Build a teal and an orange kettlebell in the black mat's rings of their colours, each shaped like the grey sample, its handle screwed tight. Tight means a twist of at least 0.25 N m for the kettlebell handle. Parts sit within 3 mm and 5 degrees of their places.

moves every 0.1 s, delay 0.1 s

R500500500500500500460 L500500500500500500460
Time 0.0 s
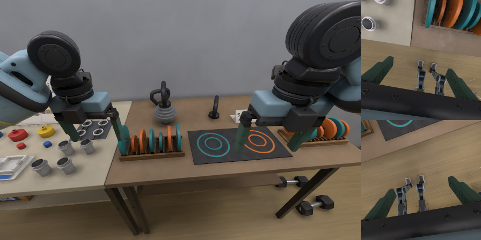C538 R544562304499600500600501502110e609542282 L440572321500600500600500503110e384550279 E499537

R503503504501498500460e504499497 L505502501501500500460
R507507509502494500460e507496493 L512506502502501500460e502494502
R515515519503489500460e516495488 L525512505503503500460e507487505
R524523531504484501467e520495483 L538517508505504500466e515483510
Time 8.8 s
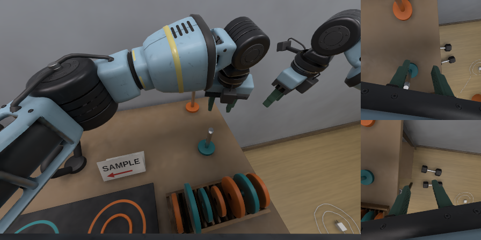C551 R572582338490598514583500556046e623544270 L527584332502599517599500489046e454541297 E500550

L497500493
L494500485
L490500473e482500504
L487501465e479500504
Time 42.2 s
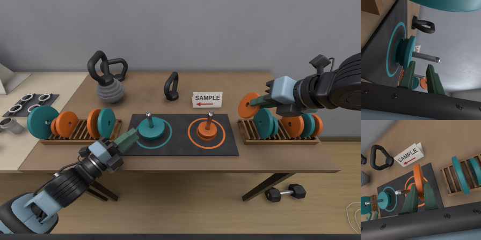C551 R550576329464572560587550493013e632556255 L458598319562508578506400505024e372599220 E500550

R476502499505505526500 L486465502491504520500e460435539
R476502499505505526500 L482472501490505526500e469436534
R475502498506505527500 L481484500490506530500e482452527
R474503498506505527500 L480494501492507530500e491466522
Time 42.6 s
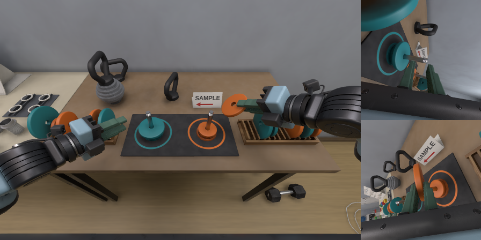C551 R540578329445548568560580492013e633564249 L451586320557541571542411517024e358574234 E500550

R473502498506505527500 L480499501494507528500
R474502498506504527500 L479500501495507526500
R476503497505504527500 L479500501496508526500
R482504498505504525500 L480500502497508526500
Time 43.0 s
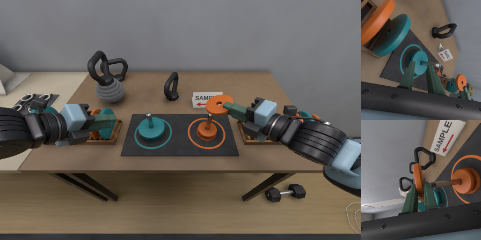C551 R529579329437519575523597496013e627583245 L441586320542567562576437516024e358565242 E500550

R488505499505504521500 L480500503497508525500
R494506499503503514500 L480501503496507525500
R498505499501502508500 L480500502497507526500
R500502499501501504500 L484500502497507525500
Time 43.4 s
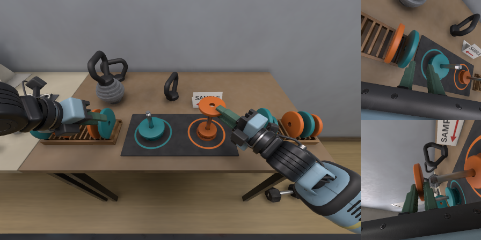C551 R526582329438501579501600499013e617600237 L433586321520582554595471508024e361564250 E500550

L488500501497507523500e511494523
L493500501498505518500e509493519
L497500500499503512500
L499500500499502506500
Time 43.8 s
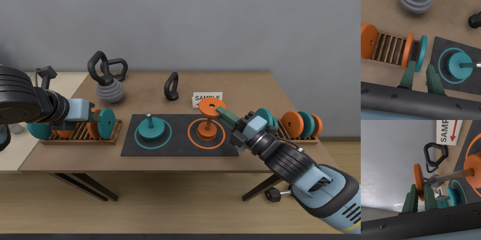C551 R526582328438501579500600499013e616601236 L429586322501586550600499501024e364562258 E500550

hold
hold
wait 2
R500502499 L500507503
R501506498 L500514508
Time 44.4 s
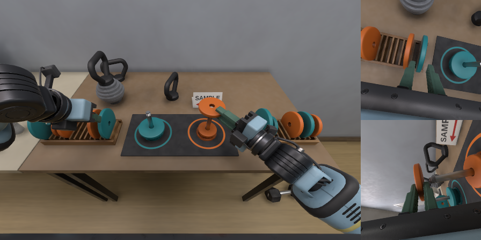C551 R526583328438501579500600499013e616601235 L429586322500587550600500500024e365563259 E500550

R501509498 L500520511
R501511499 L500521512
R500515500 L500516509
R500520500 L500510505500500500476
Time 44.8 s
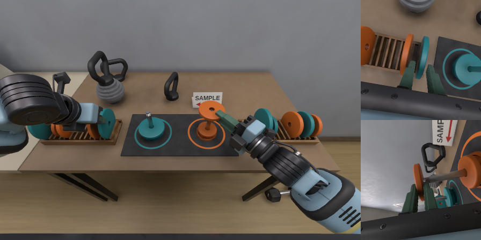C551 R527588328438501579500600499013e615603232 L429595327500587550600500500024e366566259 E500550

R499523500 L500504502
R499526499499500499523 L500501501
R500524499
R500519500
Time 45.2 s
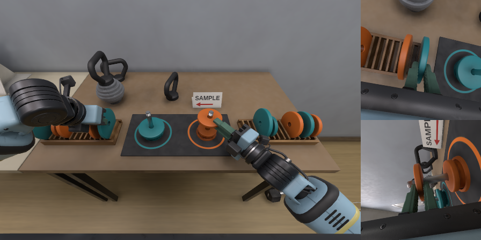C551 R526598328438502579501600498022e612606228 L429597328500587550600500500013e366567259 E500550

R500511500500500500500
R500503500 L500498500
L500491500
R501500499 L500480500
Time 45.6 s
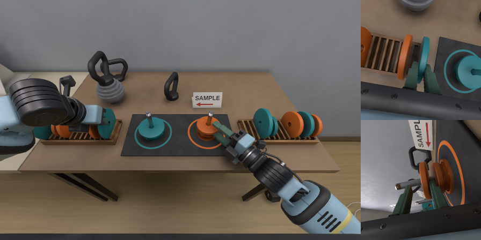C551 R526602328438502579501600498036e612607227 L429596327500587549600500500013e367567260 E500550

R504499495500500500500 L500461501502499499500
R508499489 L501447499503499498500
R512499484 L505446499504498492500e497481505
R514497482500500500488 L510454498505497485500
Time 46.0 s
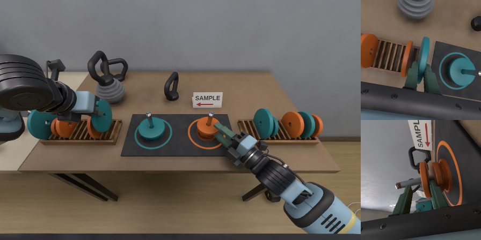C551 R529602325438503579502600498036e615606222 L429580327502587549600497501013e367560263 E500550

R510489488498499498500e519482497 L514470498505496479500
R505480495496499494500e525473516 L518485498506495475500
R501473500493498487500e529461534 L520496499506495475500
R501469500490496480500e528452544 L520500498506495475500
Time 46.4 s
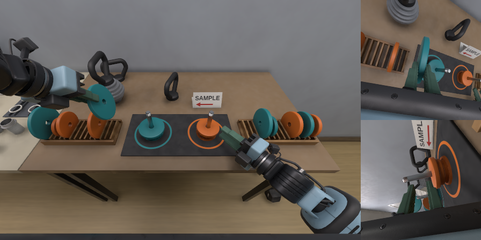C551 R532596321438510578508599493024e624594228 L436570327526578556593464506013e364561257 E500550

R508477500488494474500e522451541 L521501498506495475500
R515490500488492471500e514460533 L523502497506495474500
R527498501490491471500e513461521 L524501498506494473500
R540500502491491473500e516458508 L525502498506495473500
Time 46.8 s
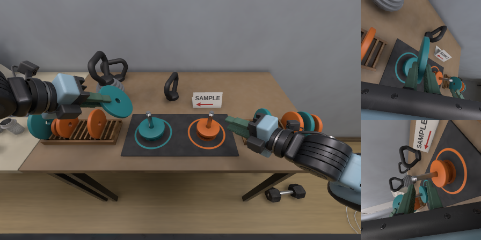C551 R537588321442546567547586481024e632575242 L446572327548559565573432509013e361568248 E500550

R551500503493491475500 L526502497506495473500
R556500504494490476500 L526502496506495472500
R557500504494490476500 L525503497506495472500
R558500504494491476500 L524505497506496473500
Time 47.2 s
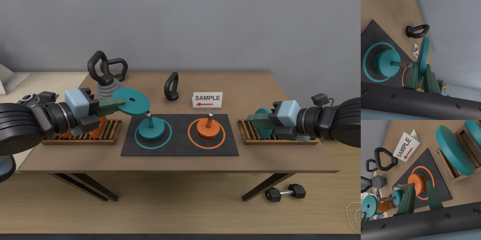C551 R559588323457572554578560482024e638560240 L457574326560531573539408507013e366584242 E500550

R559501504494491476500 L519509497506496475500
R558500504494490476500 L513513498505496478500
R554500504494491476500 L507515498504497484500
R549501504495491476500 L502513498503498491500
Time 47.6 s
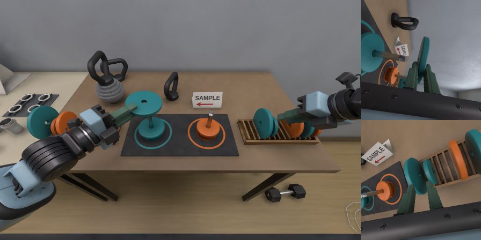C551 R585587324479588542596527491024e639555239 L464580326562505578505400502013e380605230 E500550

R537501504496493480500 L501507499
R524500503497495486500
R512501502498497492500
L500497499
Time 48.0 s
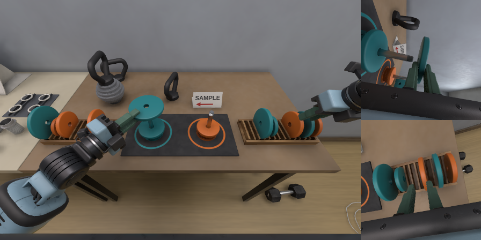C551 R599587326498593536600502500024e638555242 L464583325561502579502400501013e381607228 E500550

R500500500
hold
hold
R500508502 L501501499
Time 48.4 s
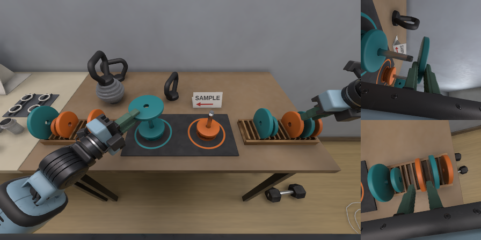C551 R599587326499593535600500500024e638555242 L464583325561502579502400501013e381606228 E500550

R500516505 L502505498
R500521507 L501508498
R500522508 L500510499
R499516506 L500514499
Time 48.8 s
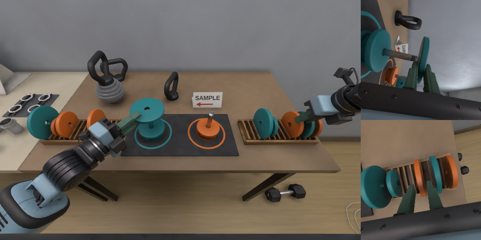C551 R599596329499594535600501500024e637558243 L464587325561502579501400501013e382607226 E500550

R500509503501500499476 L500519500
L500523500502500498500
R500500500500500500500 L500526500502500498515
L501522499502500498506
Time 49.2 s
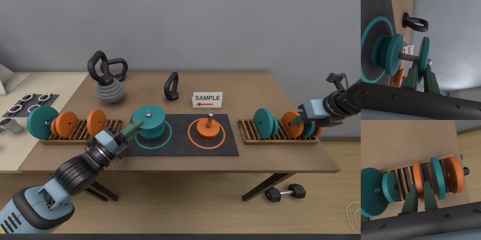C551 R599598330500593536600500500013e637559244 L464597325561500579500400500021e384609222 E500550

L501516499
L500508500
R500498500 L500503500
R500490500
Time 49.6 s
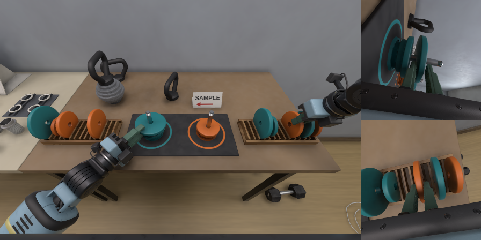C551 R599598330500593536600500500013e637560244 L464602325561499579499400499019e385610220 E500550

R500479500e501492502 L499499499
R500462500501500501500 L496499494
R499449499502501503500 L491499489
R496446499504503508500 L487499484
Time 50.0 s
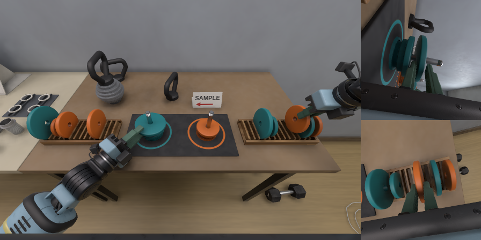C551 R599585329498593536600502500013e636556246 L463602323561499579499400499019e383609217 E500550

R490453499505505514500 L484497481500500500504
R479469498506506520500 L483490486497500503500
R468484498507507524500 L482483494492500506500
R458496498508507525500 L478473502488501510500e459455522
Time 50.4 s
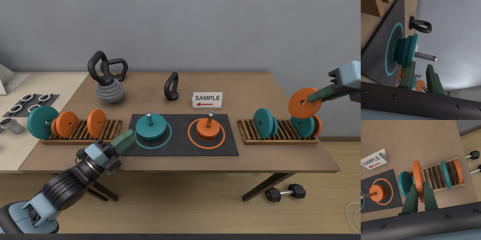C551 R590571329476586544595530493013e638554243 L456598318561506579504400505023e375602214 E500550

R453500498508507525500 L473467504485502514500e448432533
R455501498506506523500 L470470504485503516500e454422531
R461501497505505520500 L471477503486504516500e466422523
R464501498506505518500e502502493 L471482504487505517500e478431516
